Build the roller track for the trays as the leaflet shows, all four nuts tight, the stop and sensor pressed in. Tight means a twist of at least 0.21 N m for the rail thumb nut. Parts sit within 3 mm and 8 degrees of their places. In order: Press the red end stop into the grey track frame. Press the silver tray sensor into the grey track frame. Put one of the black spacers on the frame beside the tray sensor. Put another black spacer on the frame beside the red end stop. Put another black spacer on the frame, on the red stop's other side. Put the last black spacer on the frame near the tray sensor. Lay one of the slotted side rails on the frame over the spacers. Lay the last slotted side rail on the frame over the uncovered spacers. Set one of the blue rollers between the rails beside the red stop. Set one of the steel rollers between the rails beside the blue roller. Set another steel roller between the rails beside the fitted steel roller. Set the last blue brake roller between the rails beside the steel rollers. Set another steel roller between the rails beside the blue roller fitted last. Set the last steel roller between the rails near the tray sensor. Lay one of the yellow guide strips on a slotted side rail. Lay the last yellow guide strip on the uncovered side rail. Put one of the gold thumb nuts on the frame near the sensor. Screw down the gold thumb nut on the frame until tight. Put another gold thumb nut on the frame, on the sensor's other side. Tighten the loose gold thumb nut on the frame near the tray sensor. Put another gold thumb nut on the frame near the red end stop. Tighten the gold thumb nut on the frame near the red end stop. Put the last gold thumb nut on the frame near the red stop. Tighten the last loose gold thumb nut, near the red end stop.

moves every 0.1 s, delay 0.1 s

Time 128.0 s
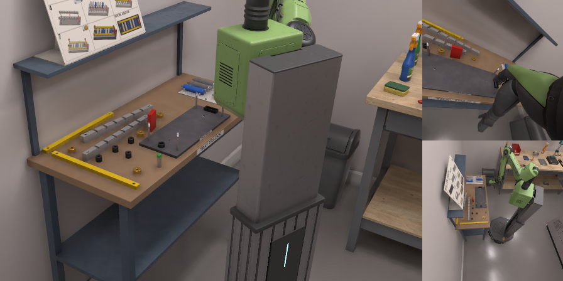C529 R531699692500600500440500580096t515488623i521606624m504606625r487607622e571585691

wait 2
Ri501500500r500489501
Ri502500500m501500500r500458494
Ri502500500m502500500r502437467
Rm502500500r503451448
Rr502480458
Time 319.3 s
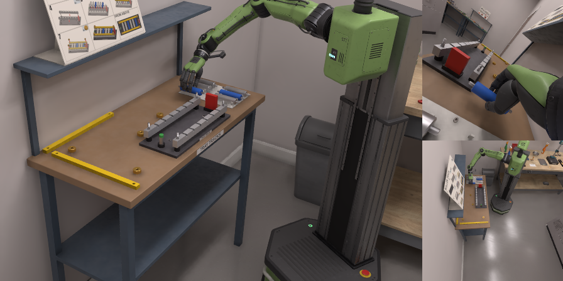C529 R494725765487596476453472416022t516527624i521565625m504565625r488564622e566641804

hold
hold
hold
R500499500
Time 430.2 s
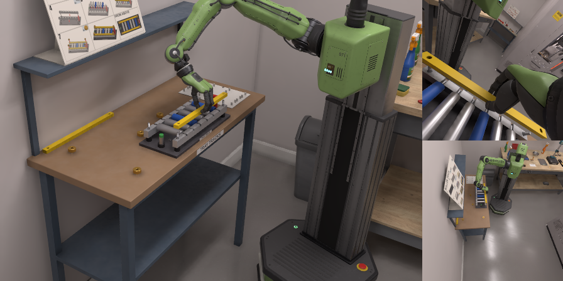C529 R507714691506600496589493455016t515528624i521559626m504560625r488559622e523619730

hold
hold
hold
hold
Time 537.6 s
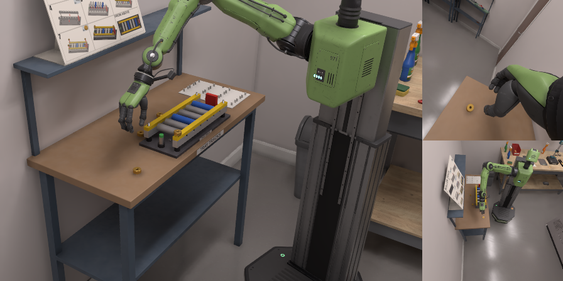C529 R453701625501600496442497419040t515519624i524574625m506574625r490541566e503605685

R499523499e500522500
R500524499e500522499
R500524499e500522500
R500524499e500523499
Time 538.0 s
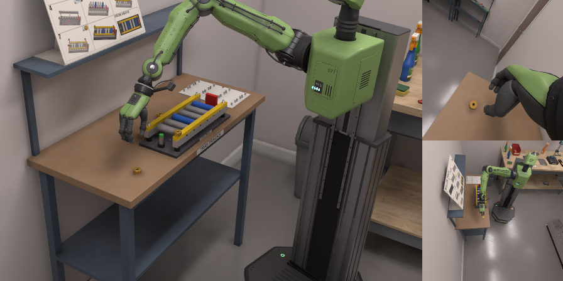C529 R453712625501600496442497419040t515519624i524574625m506574625r490541566e503615685

R499524499e500522499
R499523499e500522500
R499523499e500522500
R500523499e500522500
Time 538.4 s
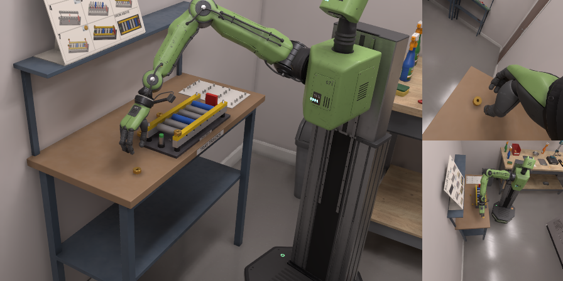C529 R453721625501600496442497419040t515519624i524574625m506574625r490541566e503625685

R500522500e500522500
R499519500e500522502
R499514499e501518502
R500508499e500510501
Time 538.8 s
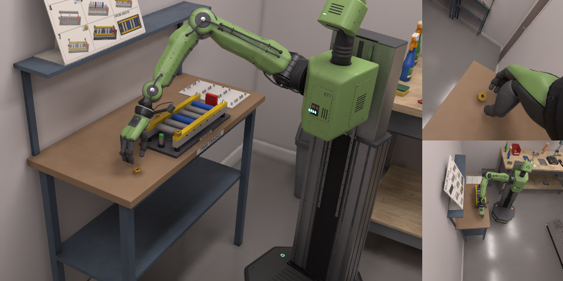C529 R453730625501600495442497418040t515519624i524574625m506574625r490541566e503635686

hold
hold
hold
hold
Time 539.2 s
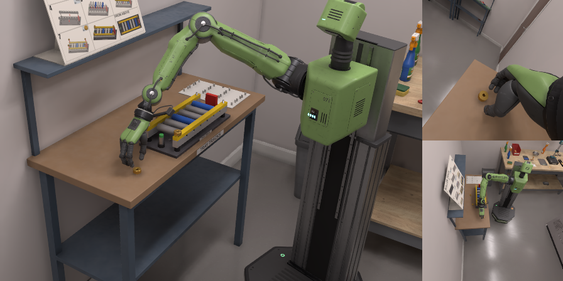C529 R453731625501600495442496418040t515519624i524574625m506574625r490541566e503635686

hold
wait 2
R503503495501502500500
R506507490502504501500
R506509489503504501500
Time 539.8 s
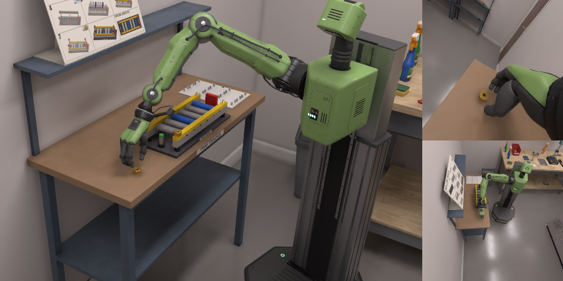C529 R454732624501600496441497419040t515519624i524574625m506574625r490541566e503634683

R504510493503504501500
R501510498502503500500
R500509500502503500500
R500506500
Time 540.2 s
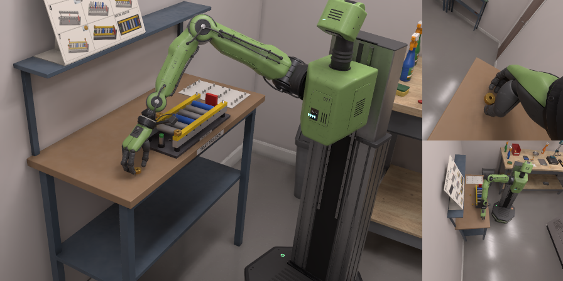C529 R455737621501600499437500422040t515519624i524574625m506574625r490541566e502635677

R500504500
hold
hold
Rt500504500i500497500m500497500
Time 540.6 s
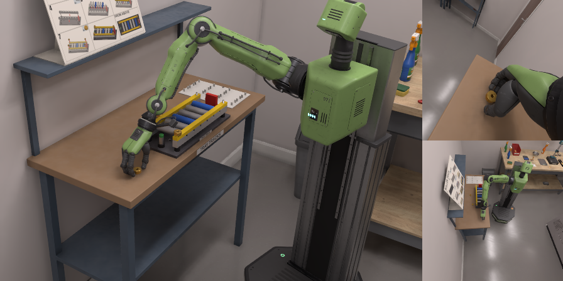C529 R455738621500600500436500423040t515519624i524574625m506574625r490541566e502635676

Rt500505500i500496500m500496500
Ri500496500m500496500
Rt500504500i500496500m500496500
Rt500503500i500496500m500496500
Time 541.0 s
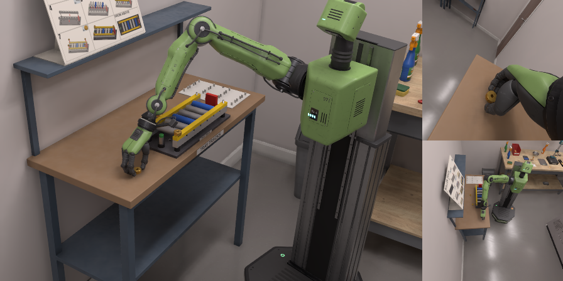C529 R455738621500600500436500423030t515524624i524569625m506569625r490541566e502635676

Rt500503500i500496500m500496500
Rt500503500i500496500m500496500
Rt500504500i500496500m500496500
Rt500499500i500499500m500496500
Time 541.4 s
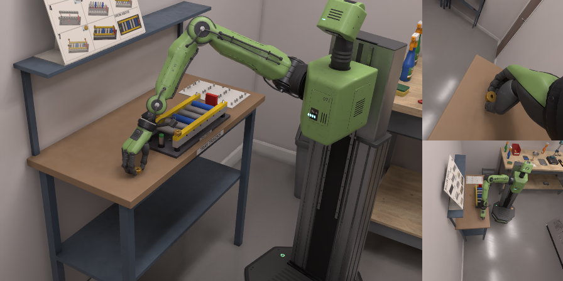C529 R455738621500600500436500423023t515527624i524565625m506565625r490541566e502635676

Rt500503500m500499500
Rt501508498i499498499m500498499r500500498
Rt501510498i499497499r500500497
Rt500506499i499498500
Rt500507499i499496500m500496499r500500497
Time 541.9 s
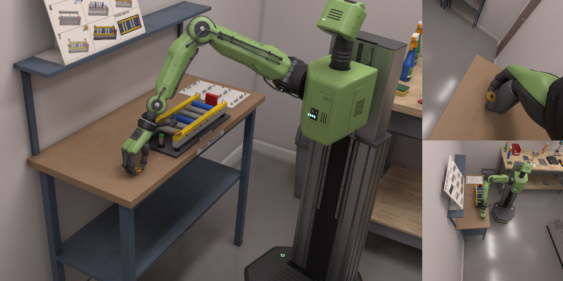C529 R455738621500600500436500423021t515528624i524565625m506565625r490541563e502635676

Ri500495499r500500497
hold
Rr500500497
Rt501508498m500496498
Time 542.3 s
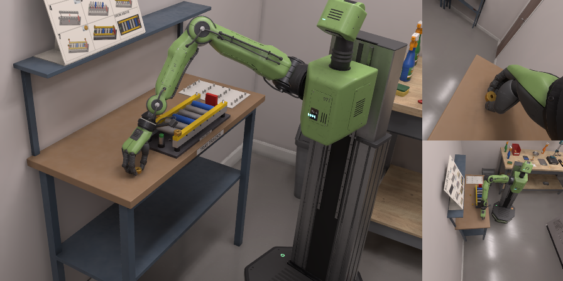C529 R455738621500600500436500423021t515528625i524564625m506564625r490541560e502635676

R501497500r500501498e500496499
R501491500r500501498e500491499
R500485500t501509498i499496499e500484499
R500479500r500501499e500481501
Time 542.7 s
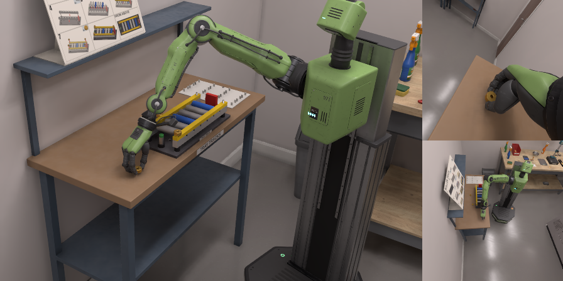C529 R455736621500600500436500423021t515528624i524564625m507564625r490542557e502632676

R500474500r499501499e501477503
R501473500e501476503
R501474500r500501499e500477502
R501475500501501500500t501510498m499495499e500477501
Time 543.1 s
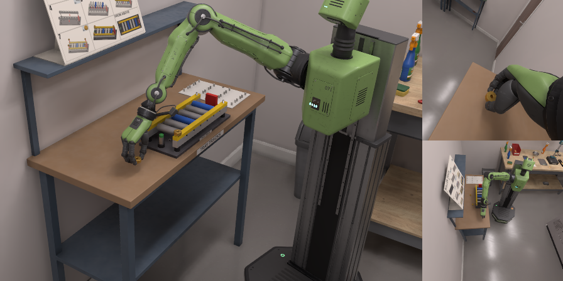C529 R455725621500600499436500423021t515528624i524564625m507564625r489543556e502622677

R500477500e500478500
R500476500e500478501
R501477501e500478501
R501476501e500477501
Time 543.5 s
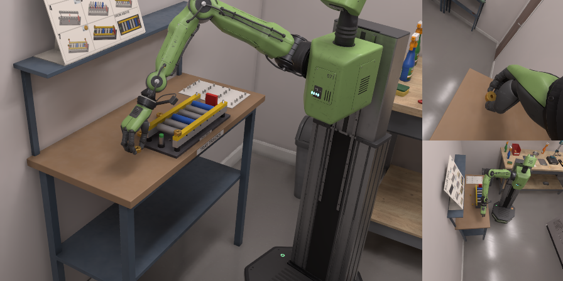C529 R455715621501600499436500423020t515528625i524564625m506564626r490543555e502612677

R501476500e500478501
R500475500e500477501
R500476500e500478501
R501477500e500478500
